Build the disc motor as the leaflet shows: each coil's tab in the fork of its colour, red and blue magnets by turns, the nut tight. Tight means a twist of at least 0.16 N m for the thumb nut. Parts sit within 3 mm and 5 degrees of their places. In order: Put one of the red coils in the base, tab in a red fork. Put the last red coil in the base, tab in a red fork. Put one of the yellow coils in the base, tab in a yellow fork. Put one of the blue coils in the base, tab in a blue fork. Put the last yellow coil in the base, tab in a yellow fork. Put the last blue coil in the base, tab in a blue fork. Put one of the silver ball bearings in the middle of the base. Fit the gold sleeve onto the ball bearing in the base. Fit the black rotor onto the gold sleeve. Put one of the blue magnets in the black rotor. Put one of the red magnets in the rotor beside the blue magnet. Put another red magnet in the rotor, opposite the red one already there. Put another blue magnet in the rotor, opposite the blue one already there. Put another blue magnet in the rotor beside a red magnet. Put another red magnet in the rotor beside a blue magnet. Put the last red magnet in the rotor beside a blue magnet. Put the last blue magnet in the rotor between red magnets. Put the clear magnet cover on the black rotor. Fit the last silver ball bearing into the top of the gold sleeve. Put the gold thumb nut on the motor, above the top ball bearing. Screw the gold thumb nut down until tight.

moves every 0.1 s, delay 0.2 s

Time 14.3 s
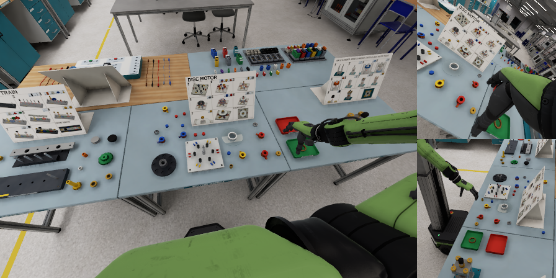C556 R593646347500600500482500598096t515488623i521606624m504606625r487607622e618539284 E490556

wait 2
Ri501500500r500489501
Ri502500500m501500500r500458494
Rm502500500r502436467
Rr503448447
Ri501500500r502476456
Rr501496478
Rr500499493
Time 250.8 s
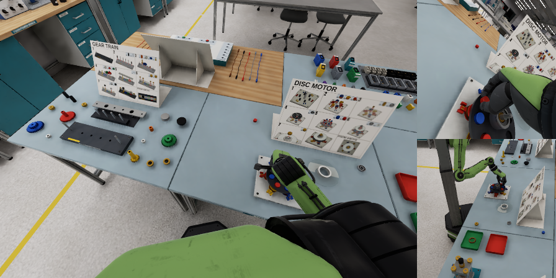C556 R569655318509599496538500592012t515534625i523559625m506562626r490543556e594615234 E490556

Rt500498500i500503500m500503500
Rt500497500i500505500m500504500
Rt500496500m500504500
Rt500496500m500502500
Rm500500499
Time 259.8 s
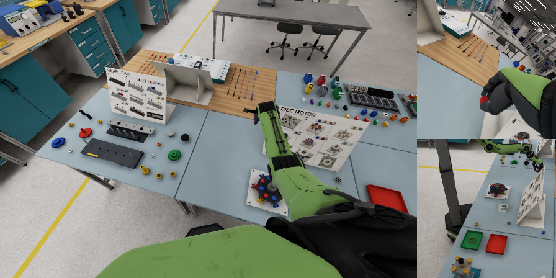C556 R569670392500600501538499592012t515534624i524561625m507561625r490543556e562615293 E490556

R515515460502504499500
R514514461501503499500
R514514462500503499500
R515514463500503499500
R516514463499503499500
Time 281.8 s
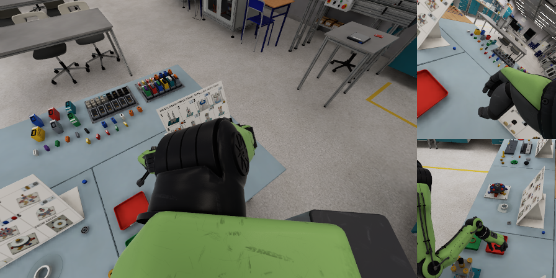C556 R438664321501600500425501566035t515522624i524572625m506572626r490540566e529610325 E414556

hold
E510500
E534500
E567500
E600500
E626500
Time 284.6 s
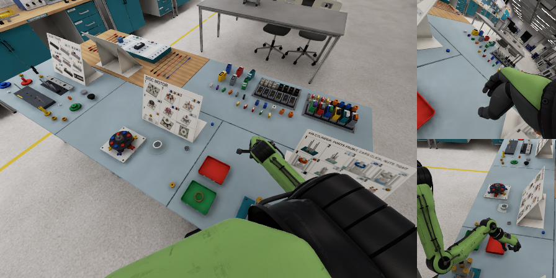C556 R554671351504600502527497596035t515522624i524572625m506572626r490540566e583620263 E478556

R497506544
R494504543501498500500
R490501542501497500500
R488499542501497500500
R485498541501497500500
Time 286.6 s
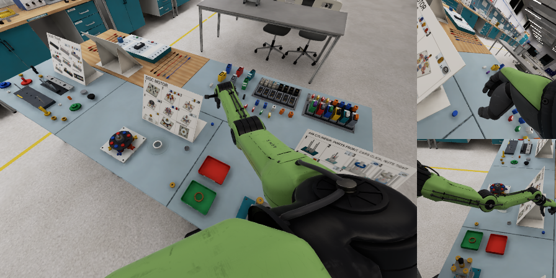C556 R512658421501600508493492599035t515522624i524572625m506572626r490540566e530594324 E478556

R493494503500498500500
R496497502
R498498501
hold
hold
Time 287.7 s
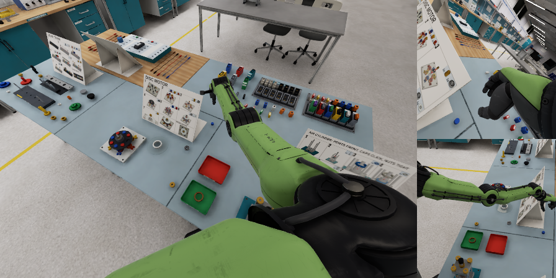C556 R507654423501600509489492599035t515522624i524572625m506572626r490540566e528592326 E478556

R500526500e499516503
R499523501e499517502
R499521501e500520501
R500521500e500523500
R500521500e500523499
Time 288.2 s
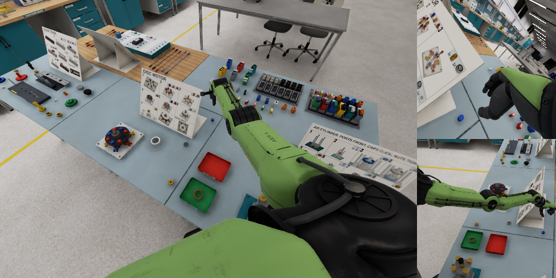C556 R507656423501600508489492599035t515522624i524572625m506572626r490540566e527591326 E478556

R500521500e500523499
R500523500e500521500
R500523500e500521500
R500521500e500523500
R500521500e500522500
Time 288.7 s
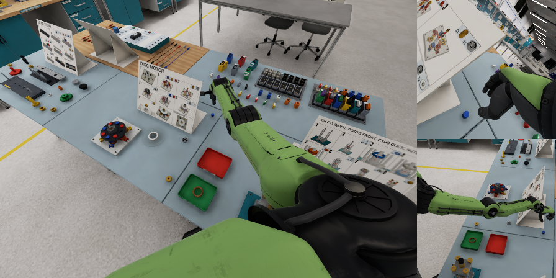C556 R507656423501600508489492599035t515522624i524572625m506572626r490540566e527591326 E478556

R500521500e500521500
R500520500e500522500
R500521500e500522500
R500522500e500521500
R499520500e500523499
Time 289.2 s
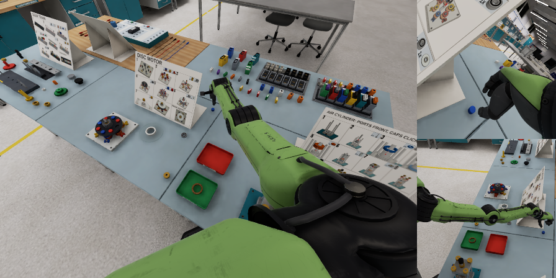C556 R507656423501600509489492599035t515522624i524572625m506572626r490540566e527591326 E478556

R499517500e501526498
R500513499e501523497
R500506500e501512498
Re500502500
hold
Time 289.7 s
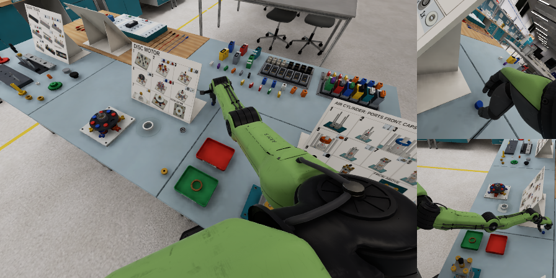C556 R507654423501600509489492599035t515522624i524572625m506572626r490540566e528591325 E478556

hold
hold
R500502500
R500506499e500506500
R500512499e500513499
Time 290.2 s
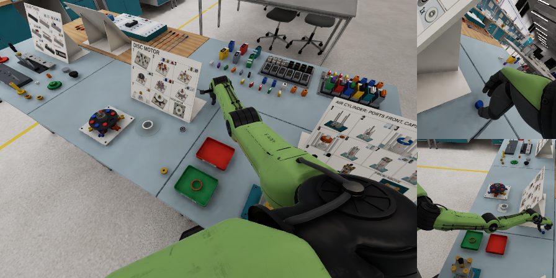C556 R507654423501600509489492599035t515522624i524572625m506572626r490540566e527591326 E478556

R500516500e500517499
R500512501e500513500
Re500506500
hold
hold
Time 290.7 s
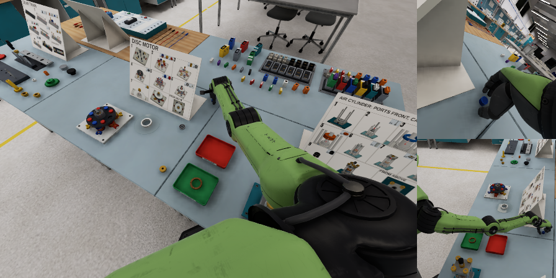C556 R507654423501600509489492599035t515521624i524572625m506572626r490540566e528591325 E478556

hold
Rt500502500i500499500m500498500
Rt500505500i500496500m500494500
hold
Rt500505500i500496500m500494500
Rt500504500i500496500m500494500
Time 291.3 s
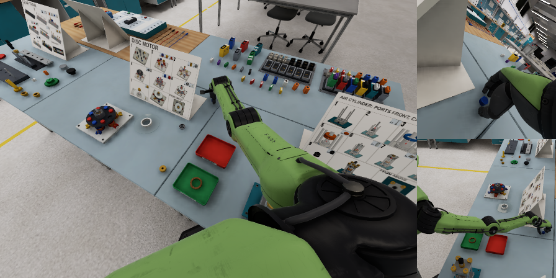C556 R507654423501600509489492599030t515524624i524570625m506568626r490540566e528591326 E478556

Rt500504500i500496500m500494500
Rt500504500i500496500m500494500
Rt500504500i500496500m500494500
Rt500504500i500496500m500494499
Rt500499500i500496500m500499499
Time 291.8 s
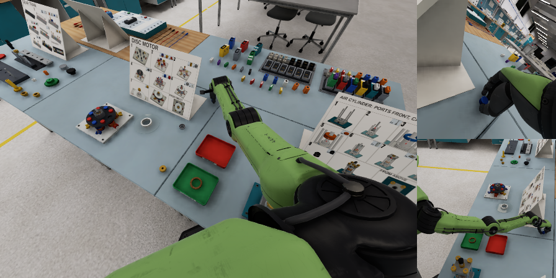C556 R507654423501600509489492599016t515530625i524563625m506559626r490540566e528591326 E478556

Ri500495500
Rt500500499i500495500
Rt500504499i499500500m500498499
Rt501510498i499499499m500496499r500500499
Rt501514497i499497498m500494498r500500497
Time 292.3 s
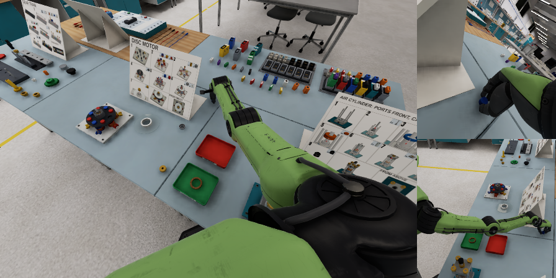C556 R507654423501600509489492599015t515529624i524559626m506559625r490540566e528591326 E478556

Rt501512497m500495498
R500498500i499495498r500500497e500498500
R500494500t501510497m500494497r500500497e500493500
R500488500e500488500
R500482500r500500497e500483500
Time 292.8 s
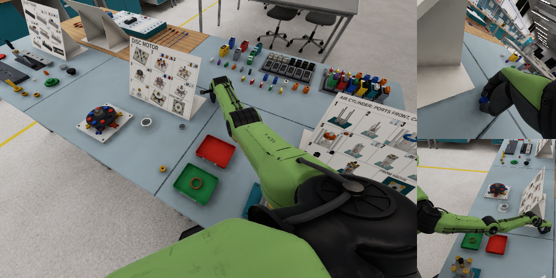C556 R507654423501600508489492599013t515531624i523560625m506558625r490540562e528591325 E478556

R500478499e501482499
R500474500t500510497m499495498r500501497e501482498
R500475500e501483498
R500478500e500482499
R500481500r500501498e500480500
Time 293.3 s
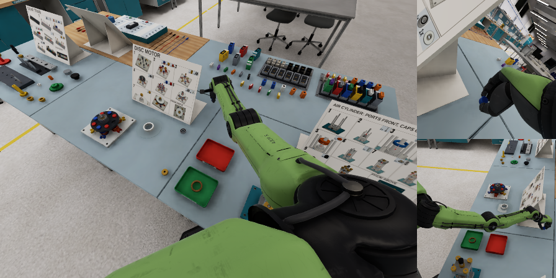C556 R507652423501600509490491599013t515531624i523560625m506558625r490541558e528592325 E478556

R500481500e500480500
R500481500e500480500
R500480500e500481500
R500480500e500481500
R500481500e500481500
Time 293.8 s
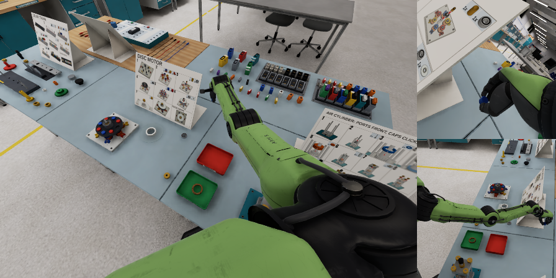C556 R507652423501600509490492599013t515531624i523560625m506558625r490542556e528592325 E478556

R500482500e500481500
R500482500e500481500
R500481500e500481500
R500480500e500481499
R500480499e500481499
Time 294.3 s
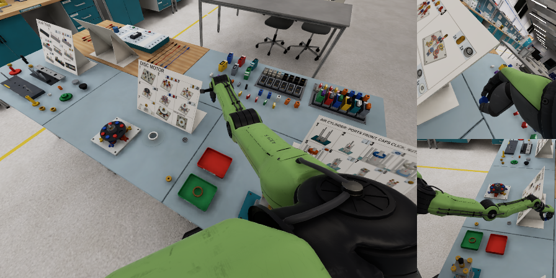C556 R507653423501600509490491599013t515531624i523560625m506558625r490542556e528592325 E478556

R500480499e500479500
R500478500e500478500
R499478500e500479500
R500481500e500479500
R500485500e499477501
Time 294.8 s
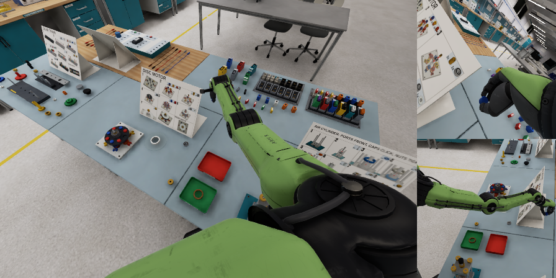C556 R507652423501600509490491599013t515531624i523560625m506558625r490542556e528592325 E478556

R500489500e499480502
Rt499510498i500496499r500501500e499490501
R500499500
hold
hold
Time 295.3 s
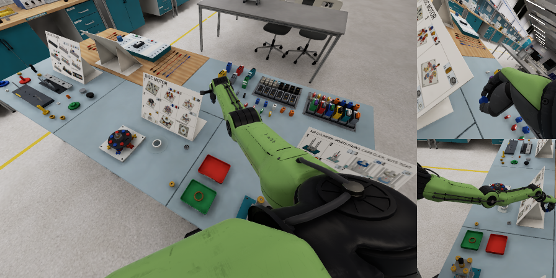C556 R507655423501600509489492599013t514531624i524560625m506558625r490543556e528591326 E478556

hold
R504501498500501500500
R508505496500502500500
R515510494500503500500
R522513494500504500500
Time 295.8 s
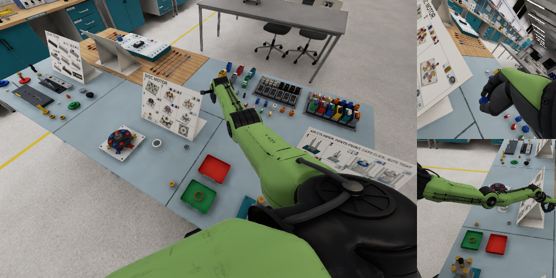C556 R509655423501600508490492599012t514531625i524560625m506558625r490543556e528592325 E478556

R526516490500506500500
R528517486500506500500
R530516483500506500500
R530514481501506499500
R531513479500506499500
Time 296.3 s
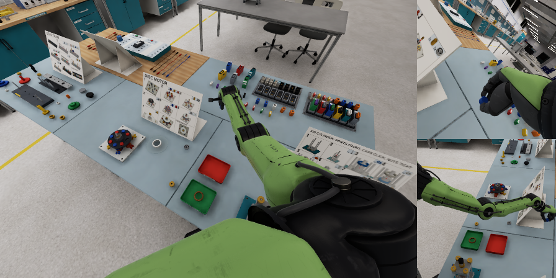C556 R521663417502600508500492600012t514531625i524560625m506558625r490543556e535601319 E478556

R530512478500506499500
R529511476501505499500t501510497m500494497
R527510474501505499500
R526507474501505499500
R525505473501504499500
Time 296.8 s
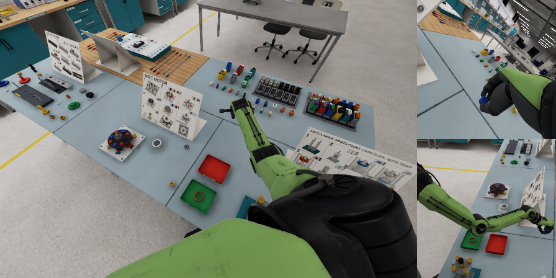C556 R539670404505599510511490599012t514531624i524560625m506558625r490543556e551616303 E478556

R523505470501503499500
R522503467500503498500
R520501465500503499500t501511497i499495499
R517500464501502499500t501513496i499494498m500493497
R513498463t502514496
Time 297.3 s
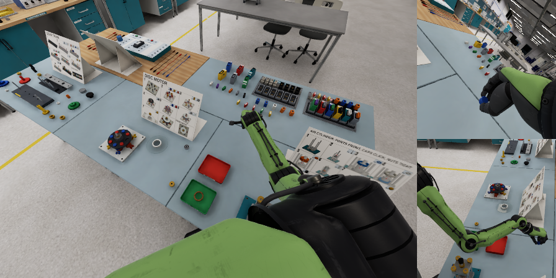C556 R552672387508599511518488598012t515531624i524560625m506558625r490543556e566621287 E478556

R510497463
R507496462
R505495462
R501493461499499500500
R498493460499498501500
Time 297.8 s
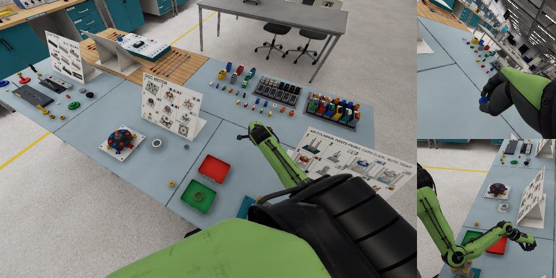C556 R558670367508599512518487597012t515531624i524559625m507558625r490543556e582620270 E478556

R496492461499498501500
R494491463498498501500
R492491464498498502500
R491491464497498502500
R491492465497498502500
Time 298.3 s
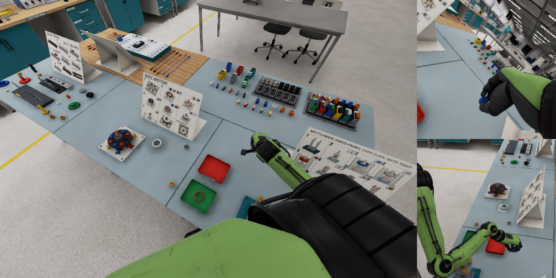C556 R556665347506599510515489598012t515531624i524559625m507557625r490543556e594613257 E478556

R492493468497498502500
R494494474498498502500
R496495481
R497497488499499501500
R497498492
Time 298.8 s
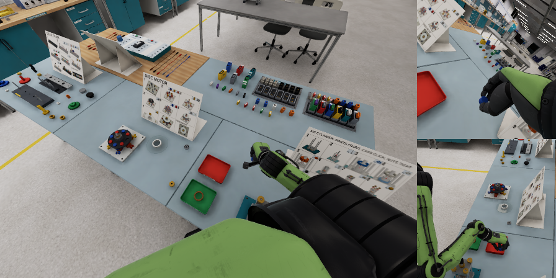C556 R552660332502600506511493599012t515531624i524559625m507557625r490543556e601606250 E478556

R498499496499500500500
hold
hold
hold
B499500503
B496500510
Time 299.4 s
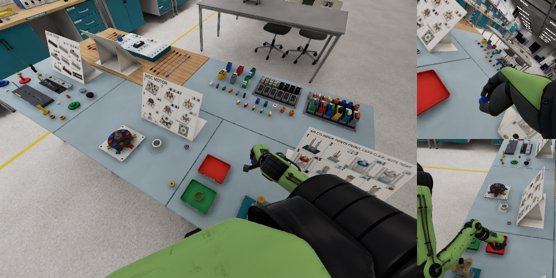C556 R552660329502600505511495599012t515531624i524559625m507557625r490543556e602606249 E478556

B490500520
B485500530
R499499499 B480499537
B476499544
B472499550
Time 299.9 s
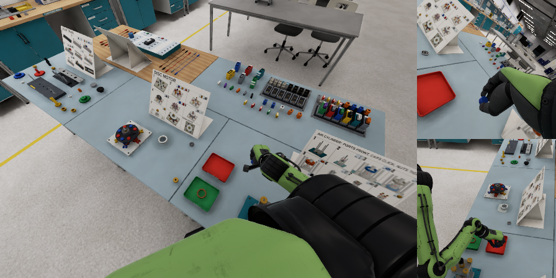C556 R552660329502600505511495599012t515531624i524559625m507557625r490543556e601606250 E478556

B469499556
B466499563
B465499568
R499500500 B463499572
B463499574
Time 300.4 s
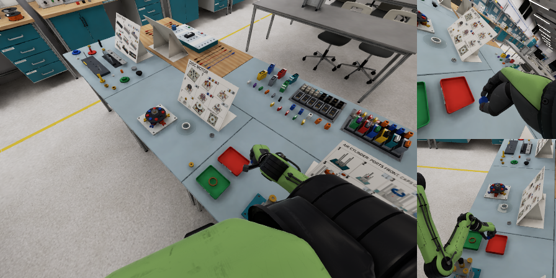C556 R552660329502600505511495599012t515531624i524559625m507557625r490543556e601606250 E478556

R500500500 B464498575
B466498573
B467499568
B470499562
B473499558
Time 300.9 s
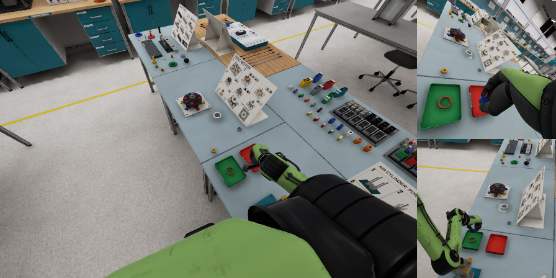C556 R551660330502600505511495599012t515531624i524559625m507557625r490543556e601606250 E478556

B477499550
B481500540
R501500501 B486500530
B491500521
B497500512
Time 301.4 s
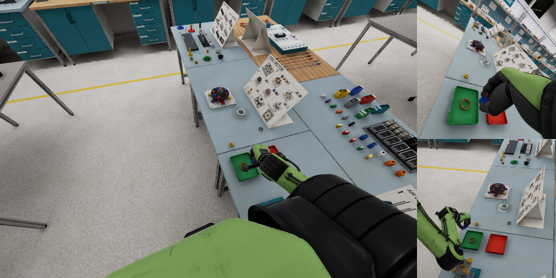C556 R551660330502600505511495599012t515532624i524559625m507557625r490543556e601606250 E478556

R500501500 B505500512
B514501525
B524501543
R497501504 B532502557
B537503566
